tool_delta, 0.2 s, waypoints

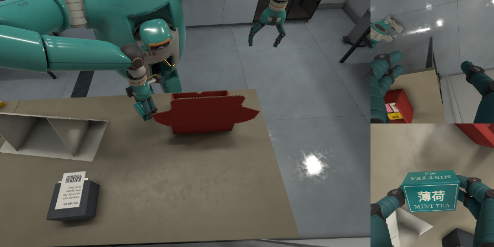R -178 572 412, -6 100 -6, 64 0 -77, 63, tips 0 -42 145, 12 39 146, -12 39 146. L 327 519 719, 0 100 0, 98 0 -21, 88, tips 0 53 145, 12 -52 147, -12 -52 147. Base. Camera 1491, -3 86 51, 100 4 0

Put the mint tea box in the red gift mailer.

R548522494498500472485t500521496i500483497m500482497 L500500499500500500501t500500500i500500500m500500500 B500500500
